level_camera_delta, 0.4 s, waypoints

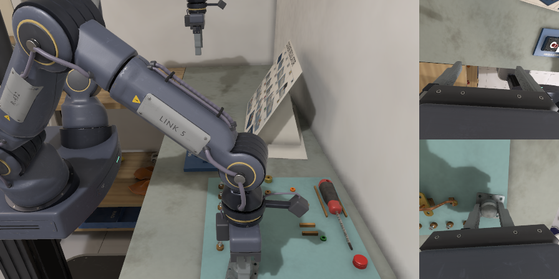R 42 473 397, 0 100 0, -2 0 -100, 34. L -48 248 1177, 0 100 0, -2 0 -100, 110. Base. Camera 1350, -2 47 88, 100 4 0

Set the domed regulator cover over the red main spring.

R500469503500499500491 L500500500 B500500500
